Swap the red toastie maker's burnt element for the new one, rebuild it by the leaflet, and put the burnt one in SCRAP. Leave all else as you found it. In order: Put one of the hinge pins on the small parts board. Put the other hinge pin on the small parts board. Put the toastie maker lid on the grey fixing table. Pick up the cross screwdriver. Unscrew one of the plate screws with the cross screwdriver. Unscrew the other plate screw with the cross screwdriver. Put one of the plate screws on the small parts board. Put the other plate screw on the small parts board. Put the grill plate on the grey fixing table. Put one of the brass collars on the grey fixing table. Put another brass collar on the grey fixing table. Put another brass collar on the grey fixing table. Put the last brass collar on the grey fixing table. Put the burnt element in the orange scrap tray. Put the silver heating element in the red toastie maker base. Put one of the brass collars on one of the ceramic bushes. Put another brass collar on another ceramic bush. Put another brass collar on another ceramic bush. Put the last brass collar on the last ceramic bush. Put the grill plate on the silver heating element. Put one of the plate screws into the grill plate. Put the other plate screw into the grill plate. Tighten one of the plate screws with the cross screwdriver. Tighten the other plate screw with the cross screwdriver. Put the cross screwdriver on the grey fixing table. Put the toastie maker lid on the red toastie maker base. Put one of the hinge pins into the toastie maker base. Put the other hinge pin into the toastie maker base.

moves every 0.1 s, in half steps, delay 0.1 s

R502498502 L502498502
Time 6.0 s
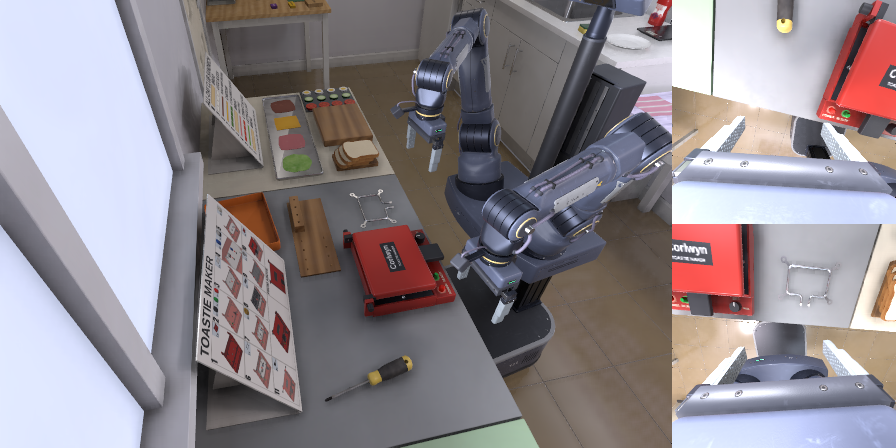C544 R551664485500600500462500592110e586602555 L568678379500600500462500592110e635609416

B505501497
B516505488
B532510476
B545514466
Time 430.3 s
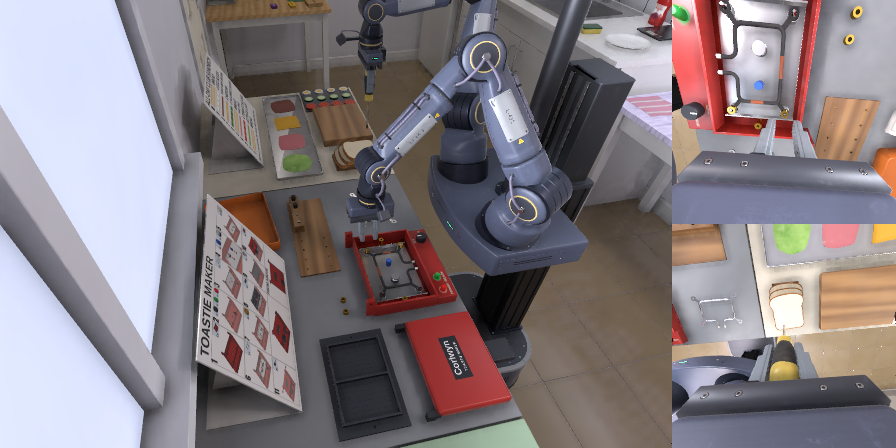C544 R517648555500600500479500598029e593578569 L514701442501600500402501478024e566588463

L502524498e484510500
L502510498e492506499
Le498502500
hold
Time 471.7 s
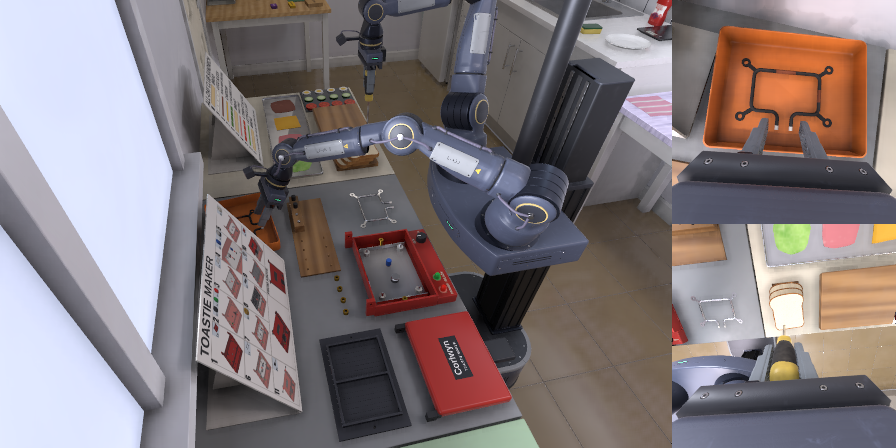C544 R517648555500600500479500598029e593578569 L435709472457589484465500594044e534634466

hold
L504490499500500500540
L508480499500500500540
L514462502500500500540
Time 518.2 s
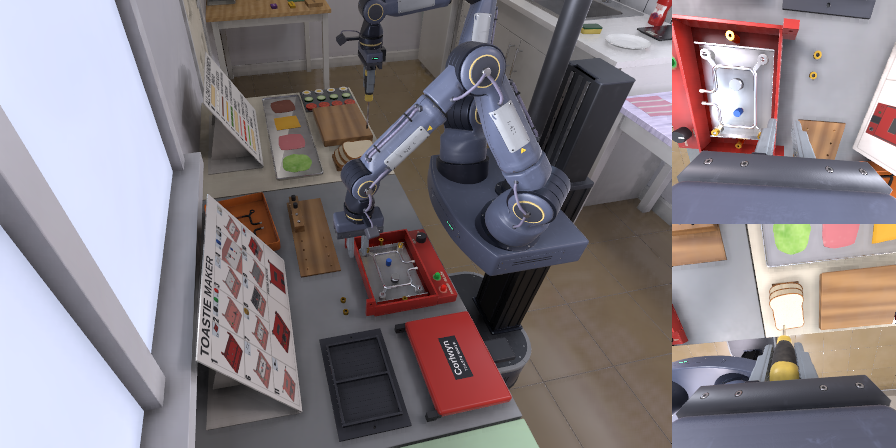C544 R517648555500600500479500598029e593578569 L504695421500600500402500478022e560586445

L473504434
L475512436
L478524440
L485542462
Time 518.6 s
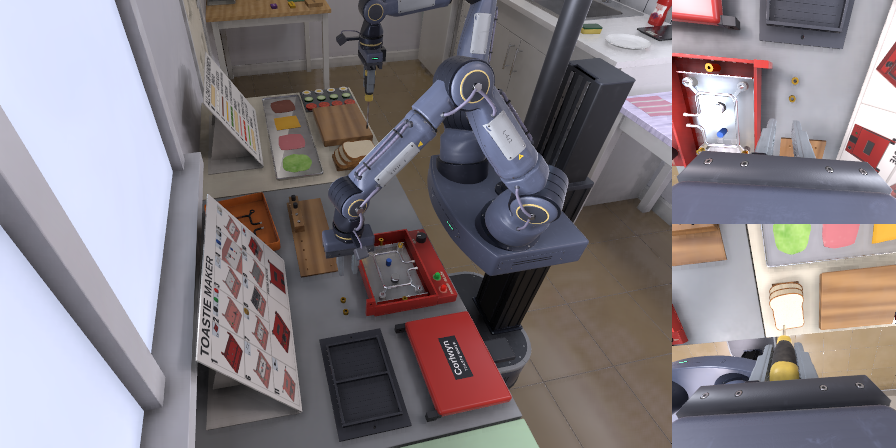C544 R517648555500600500479500598029e593578569 L499698408501600500402501478022e553591437

L491556477
L497562492
L500556498
L502540502
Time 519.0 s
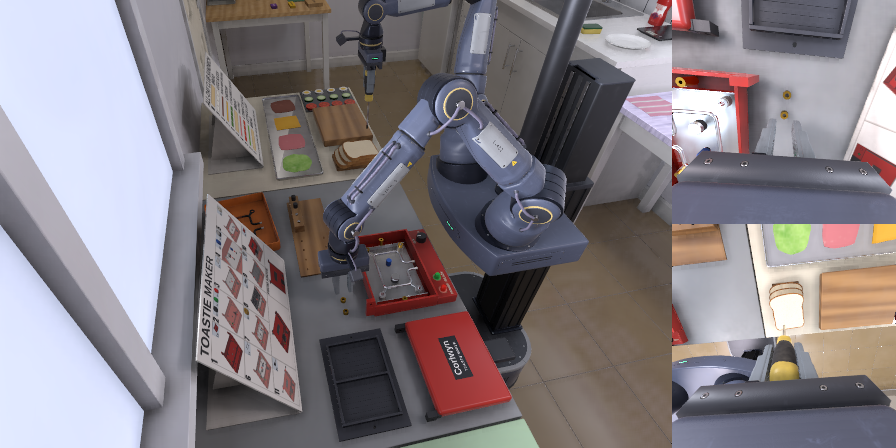C544 R517648555500600500479500598029e593578569 L497709405501600500402501478022e546597435

L502524500
L500508500
hold
hold
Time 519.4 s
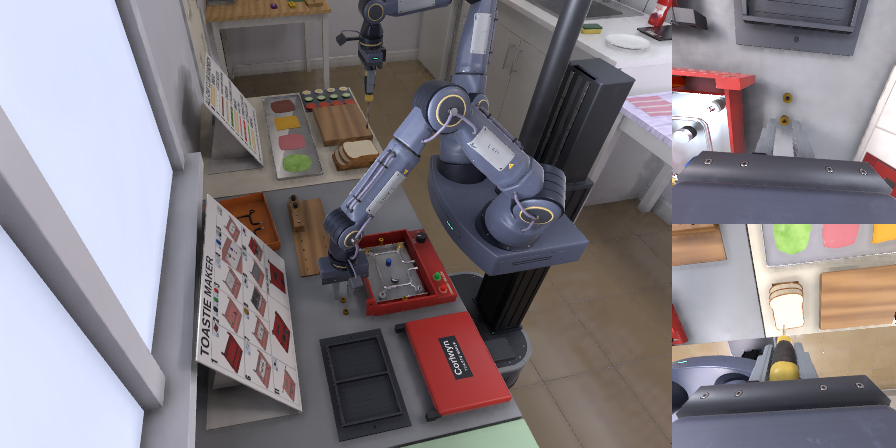C544 R517648555500600500479500598029e593578569 L497713405500600499402500478022e545599434

hold
L502502498
L502504498
L503508496
L503510496
L503514496502500500500
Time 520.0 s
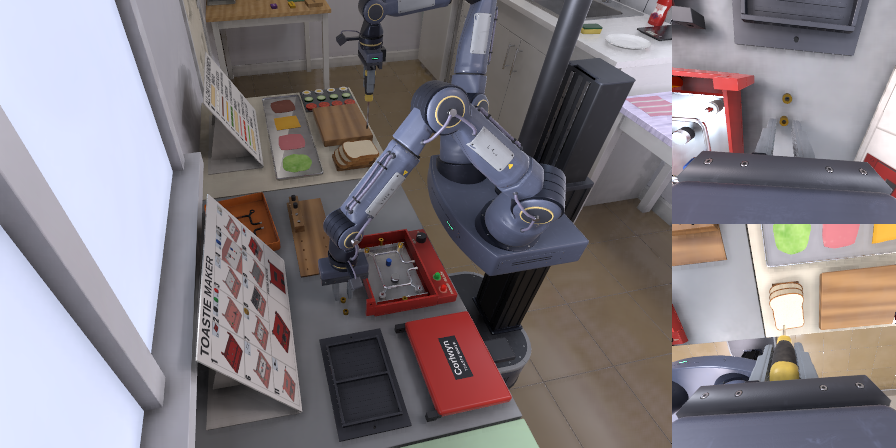C544 R517648555500600500479500598029e593578569 L497714404500600499402500478022e544600434

L502512498
L502508498
L502506498
hold
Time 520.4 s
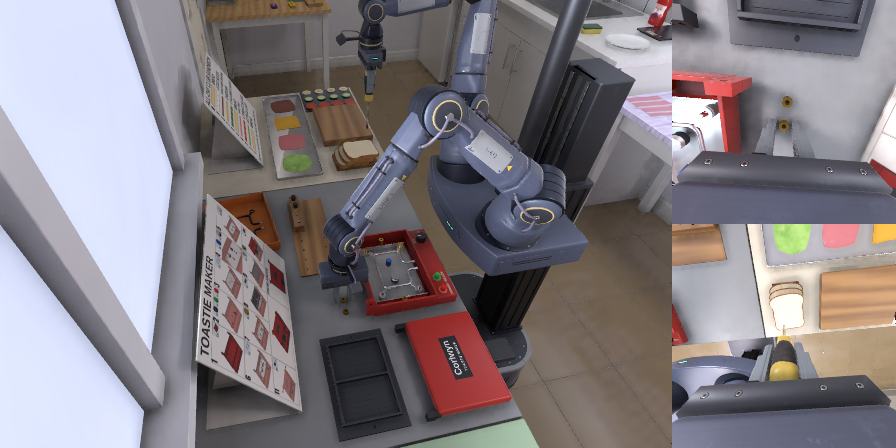C544 R517648555500600500479500598029e593578569 L497716404500600500402500478022e543601433

hold
hold
L502498498500500500478
hold
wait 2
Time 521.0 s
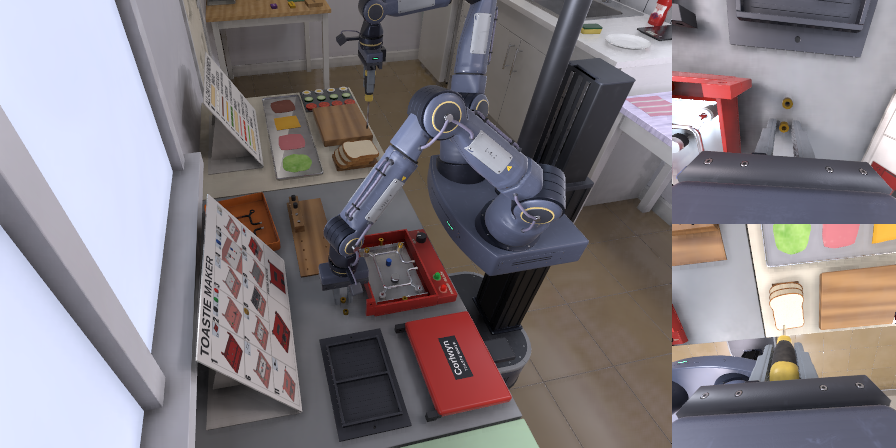C544 R517648555500600500479500598029e593578569 L497717404500600500402501478017e543601433

hold
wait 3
L502492500
L502484500
L500470500
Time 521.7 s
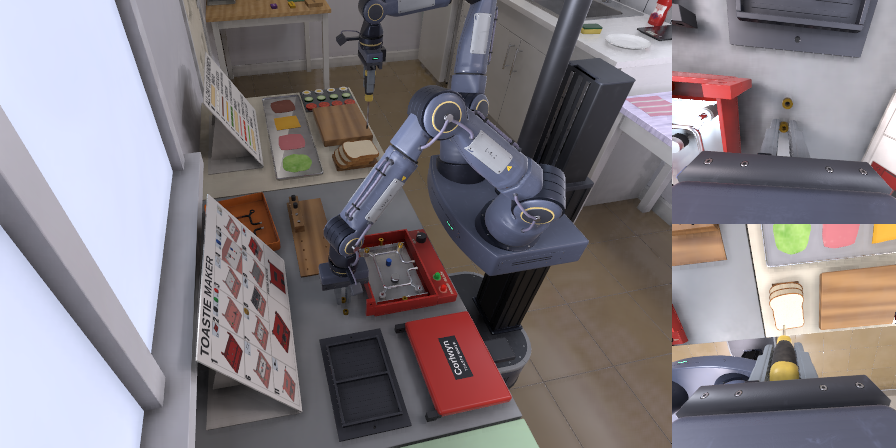C544 R517648555500600500479500598029e593578569 L497716404500600500402500478013e544600433

L500456498
L502444500
L504436503
L514436502
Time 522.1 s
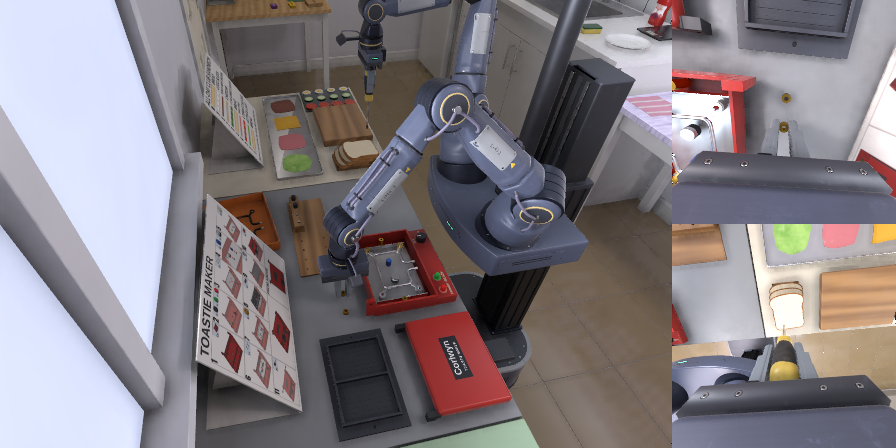C544 R517648555500600500479500598029e593578569 L497707404500600500402500478013e549595434

L526442502e539464513
L546456502
L560472506
L566484507
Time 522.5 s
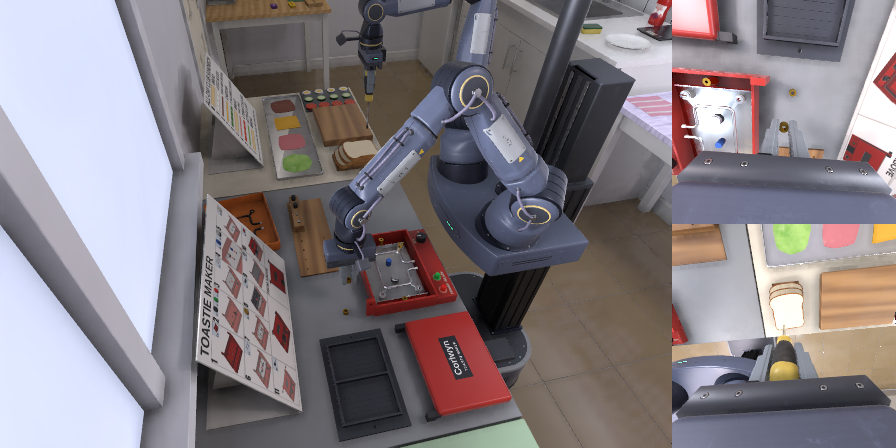C544 R517648555500600500479500598029e593578569 L503696405500600500402500478013e557587436

L566492507498500500500
L565498509
L567500509
L570498508
